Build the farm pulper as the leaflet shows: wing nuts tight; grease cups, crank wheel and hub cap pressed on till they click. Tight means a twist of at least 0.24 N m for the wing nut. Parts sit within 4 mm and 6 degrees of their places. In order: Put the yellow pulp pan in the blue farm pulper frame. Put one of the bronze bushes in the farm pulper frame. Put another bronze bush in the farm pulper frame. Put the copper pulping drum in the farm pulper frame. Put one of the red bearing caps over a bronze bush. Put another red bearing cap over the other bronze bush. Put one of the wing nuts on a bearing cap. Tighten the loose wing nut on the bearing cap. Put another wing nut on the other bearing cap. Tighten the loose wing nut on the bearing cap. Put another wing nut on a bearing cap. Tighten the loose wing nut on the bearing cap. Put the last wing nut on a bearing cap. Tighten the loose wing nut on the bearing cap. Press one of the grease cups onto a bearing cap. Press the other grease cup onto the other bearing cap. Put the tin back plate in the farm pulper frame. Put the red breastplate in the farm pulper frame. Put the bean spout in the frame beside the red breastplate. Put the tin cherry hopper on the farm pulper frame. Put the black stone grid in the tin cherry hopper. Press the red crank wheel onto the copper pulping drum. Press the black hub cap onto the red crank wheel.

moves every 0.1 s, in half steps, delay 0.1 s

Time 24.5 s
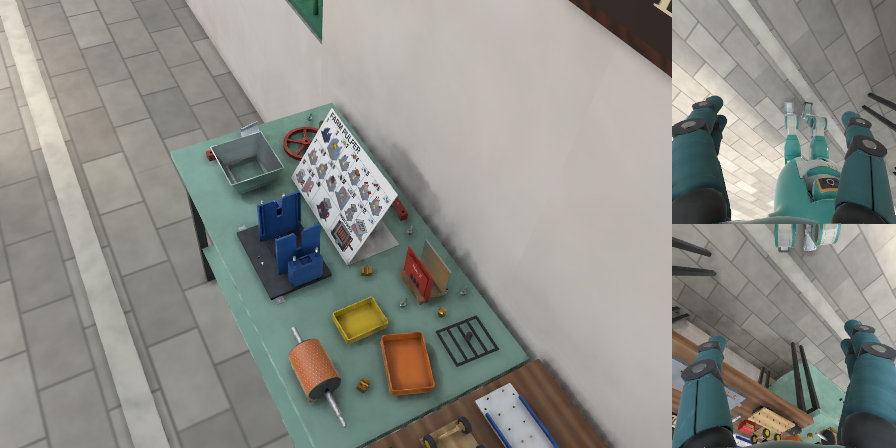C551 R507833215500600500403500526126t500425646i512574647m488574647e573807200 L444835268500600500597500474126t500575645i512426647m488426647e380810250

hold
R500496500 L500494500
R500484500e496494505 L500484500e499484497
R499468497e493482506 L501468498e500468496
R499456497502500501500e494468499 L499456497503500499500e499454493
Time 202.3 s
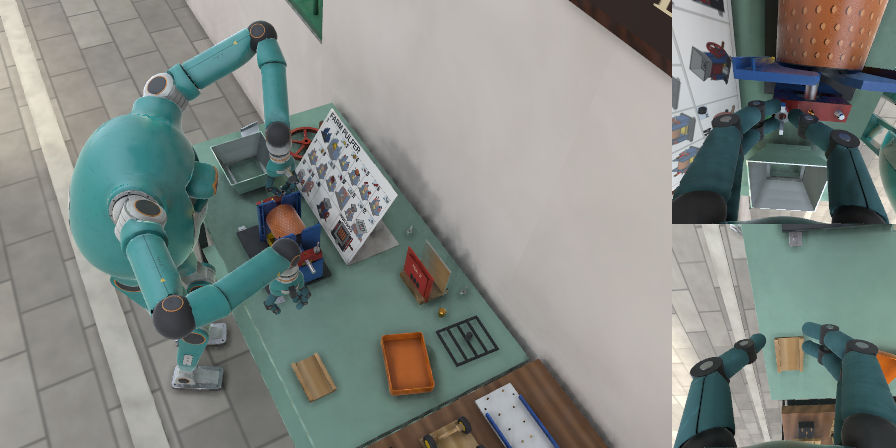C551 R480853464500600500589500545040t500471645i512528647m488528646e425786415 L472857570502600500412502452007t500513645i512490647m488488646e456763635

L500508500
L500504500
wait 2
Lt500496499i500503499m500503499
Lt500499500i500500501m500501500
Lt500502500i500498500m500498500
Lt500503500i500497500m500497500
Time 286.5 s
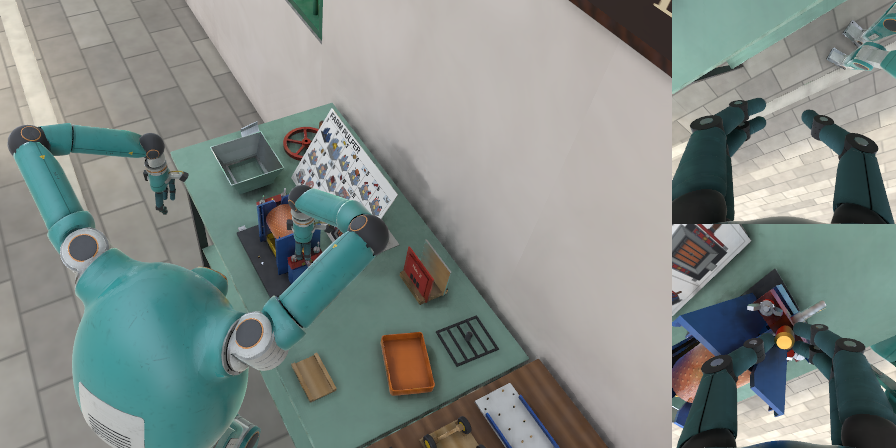C551 R491857514503600505494506400022t500480645i512520648m488518647e527765456 L386854553500600500496500400040t500529645i512472647m488472647e322768524

Ri500501499
Rt500494500
hold
hold
Rt500495501
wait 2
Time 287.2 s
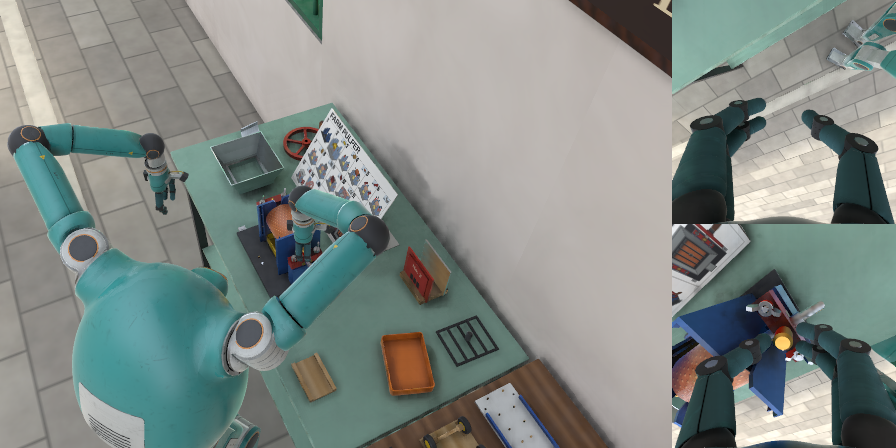C551 R491857514502600506494506400027t500477645i512521647m488521647e527765455 L386854553500600500496500400040t500529645i512472647m488472647e322768524

R499488506
R499476506
R500470504t500497501
R502470496t500500501
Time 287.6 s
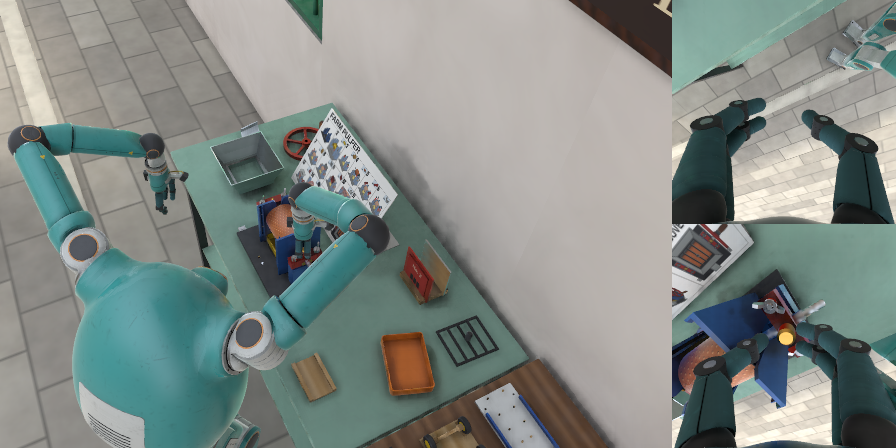C551 R491853515502600506494506400031t500473646i512521647m488521647e527764455 L386854553500600500496500400040t500529645i512472647m488472647e322768524

R503478475t500504500e505478480
R500494456
R498508466t500504499
R498518486
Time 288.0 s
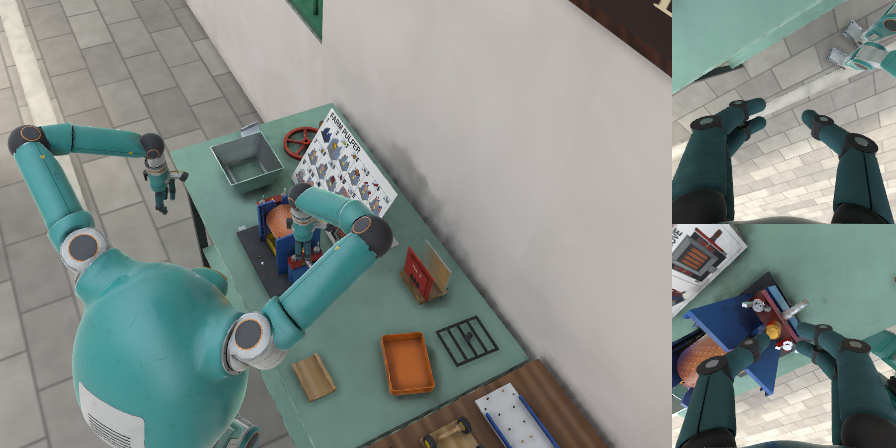C551 R491850509503600505494506400028t500476646i512522647m488521647e528760451 L386854553500600500496500400040t500529645i512472647m488472647e322768524

R499520497
R500518500
R500516500
R501518498
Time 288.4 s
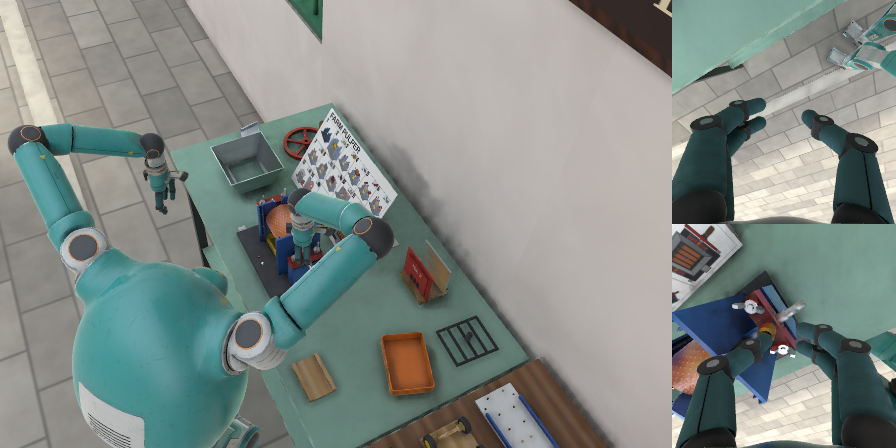C551 R491853509503600506494506400026t500479645i512522647m488521647e529761451 L386854553500600500496500400040t500529645i512472647m488472647e322768524

Rt500499501
Rt500498502
hold
hold
R502496495t500497503
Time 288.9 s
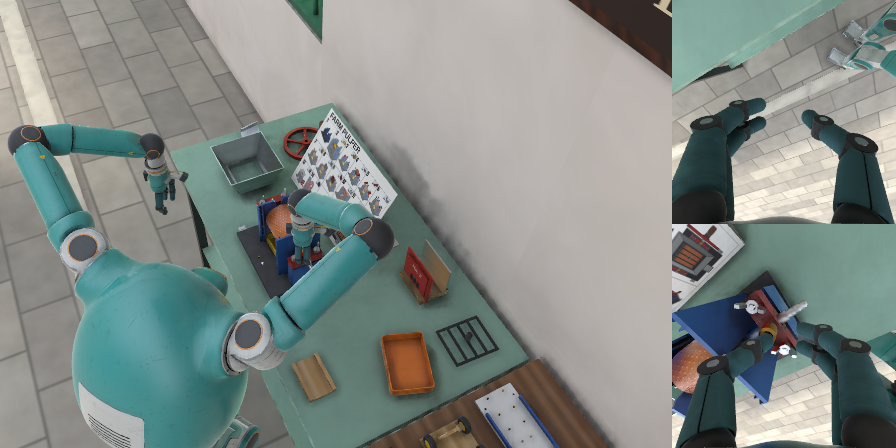C551 R491853509502600507494508400025t500480644i512522647m488521647e529762451 L386854553500600500496500400040t500529645i512472647m488472647e323768524

R502476495t500496503
R501460498
R501452498t500501499e496474485
R514450482498504499500e505472469
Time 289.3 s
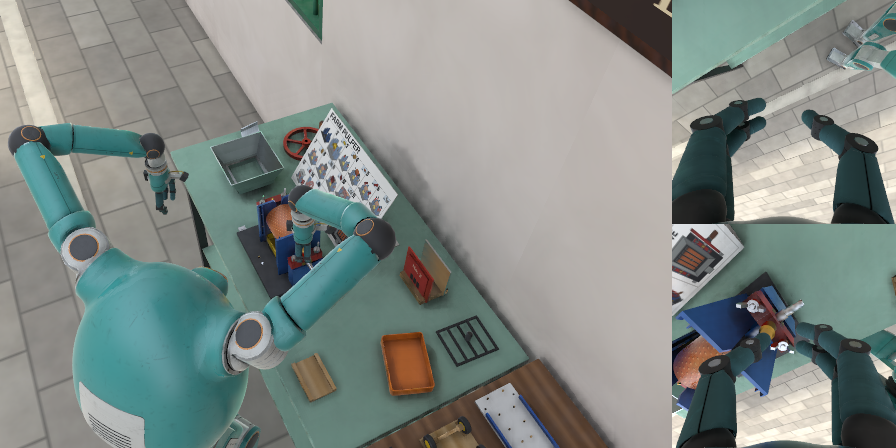C551 R491848508502600506494506400028t500476647i512522647m488521647e529760449 L386854553500600500496500400040t500529645i512472647m488472647e322768524

R535450465497510501500e519474447
R561462448498520504500e533484427
R578474434498530504500
R585478424497538503500
